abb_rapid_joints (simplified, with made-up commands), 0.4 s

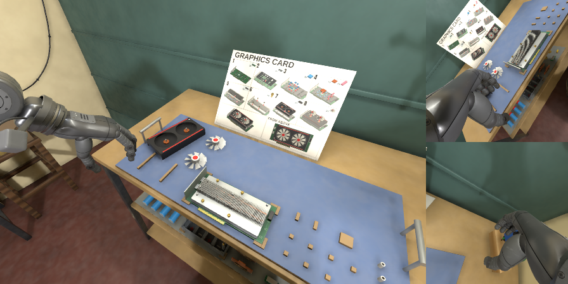R joints 142 65 -121 88 77 -79 56, 546 -473 265, 0 1 -100, 81 -58 0, 64, tips 15 7 124, 21 86 125, 4 86 125, -12 87 122, -28 89 109. L joints 117 82 -95 119 107 -65 -13, 412 290 182, 0 0 -100, -65 76 1, 58, tips 15 -10 124, 21 -83 126, 4 -83 125, -12 -84 122, -27 -85 109. Torso joints 205. Base. Camera 145 13 516, 73 12 -68, 14 -99 -2
T_ROB_R: MoveAbsJ [141.7,64.6,-120.8,88.4,77.3,-79.0,56.2], v10, fine, tool0;
T_ROB_R: g_MoveTo 64.3;
T_ROB_R: Set_thumb [15.3,6.9,124.3];
T_ROB_R: Set_index [21.0,86.1,125.5];
T_ROB_R: Set_middle [4.0,86.2,125.1];
T_ROB_R: Set_ring [-12.2,86.8,121.5];
T_ROB_R: Set_little [-27.8,88.8,109.2];
T_ROB_L: MoveAbsJ [116.6,82.1,-94.9,119.2,107.0,-64.9,-13.0], v10, fine, tool0;
T_ROB_L: g_MoveTo 57.9;
T_ROB_L: Set_thumb [15.1,-10.2,124.3];
T_ROB_L: Set_index [21.0,-83.2,125.6];
T_ROB_L: Set_middle [4.4,-82.9,125.2];
T_ROB_L: Set_ring [-12.2,-83.9,121.7];
T_ROB_L: Set_little [-27.1,-85.5,109.0];
Set_torso [205.2];
Set_base [0.0,0.0,0.0];

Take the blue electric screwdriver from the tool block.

T_ROB_R: MoveAbsJ [136.0,57.2,-123.7,63.8,75.2,-81.1,62.4], v300, fine, tool0;
T_ROB_R: g_MoveTo 64.4;
T_ROB_R: Set_thumb [15.4,6.9,124.3];
T_ROB_R: Set_index [21.0,86.6,125.8];
T_ROB_R: Set_middle [3.9,86.6,125.1];
T_ROB_R: Set_ring [-12.3,86.6,121.5];
T_ROB_R: Set_little [-27.6,89.6,108.8];
T_ROB_L: g_MoveTo 58.0;
T_ROB_L: Set_thumb [15.0,-10.3,124.3];
T_ROB_L: Set_index [20.9,-84.0,125.6];
T_ROB_L: Set_middle [4.4,-83.0,125.1];
T_ROB_L: Set_ring [-12.2,-84.1,121.7];
T_ROB_L: Set_little [-27.0,-85.5,108.9];
Set_base [0.1,-0.1,0.0];
